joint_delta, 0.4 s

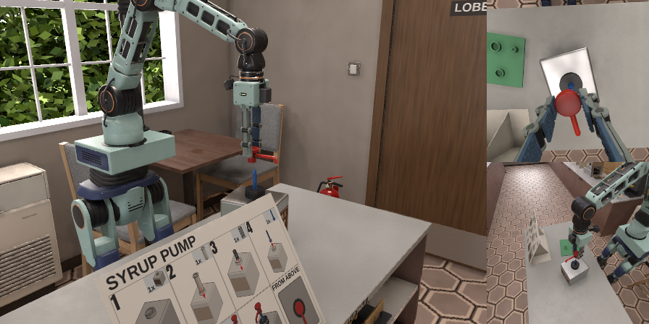R joints -4 25 5 92 -3 63 -3, 535 67 295, 0 0 -100, -22 97 0, 37. Torso joints 455. Camera 1215 -774 598, -62 73 -30, 77 64 -1

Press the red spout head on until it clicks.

R493511501501499487509490
